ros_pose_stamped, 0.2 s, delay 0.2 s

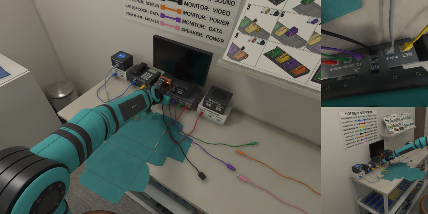R 804 219 859, 76 11 -65, -14 99 0, 19. Camera 227 -213 1555, 53 43 -73, 66 -76 3
pose: {position: {x: 0.8042, y: 0.2188, z: 0.8589}, orientation: {x: -0.065, y: 0.905, z: 0.031, w: 0.420}}
gripper: {position: 0.0188}

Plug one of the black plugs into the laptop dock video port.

pose: {position: {x: 0.8049, y: 0.2187, z: 0.8583}, orientation: {x: -0.065, y: 0.905, z: 0.031, w: 0.420}}
gripper: {position: 0.0000}
